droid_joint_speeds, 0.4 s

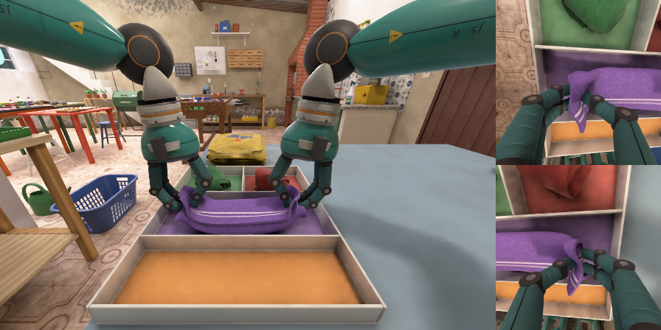R joints 81 45 -74 93 -95 78 -26, 474 -87 57, 0 11 -99, 0 -99 -11, 5, tips 0 -12 144, 12 11 146, -12 10 145. L joints 90 49 -89 94 -86 67 -28, 476 112 55, 0 -11 -99, 0 -99 11, 5, tips 0 12 144, 12 -11 145, -12 -11 145. Torso joints 482. Base. Head 0 24. Camera 200 0 252, 91 0 -41, 0 -100 0

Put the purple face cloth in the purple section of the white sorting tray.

[-0.01, -0.05, -0.04, -0.04, -0.05, 0.00, 0.04, 1.00, 0.000, 0.000, 0.000, 0.000, 0.000, 0.000, 0.000, 0.000, 0.000, -0.02, -0.06, -0.03, -0.04, -0.05, -0.01, 0.02, 1.00, 0.000, 0.000, 0.000, 0.000, 0.000, 0.000, 0.000, 0.000, 0.000, 0.000, 0.000, 0.000, 0.000, 0.00, 0.00]
